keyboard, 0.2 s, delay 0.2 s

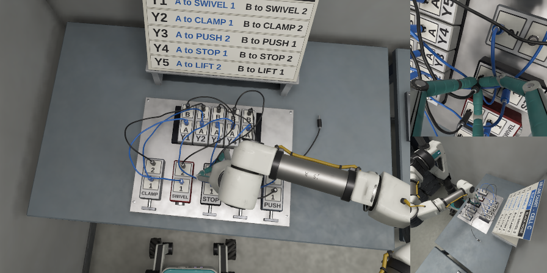R 22 1008 161, -15 94 29, -30 24 -92, 6, tips 0 -10 197, 7 3 198, -10 5 198. Base. Camera 1083, -1 97 24, 100 1 0

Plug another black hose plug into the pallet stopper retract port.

> f2 z7
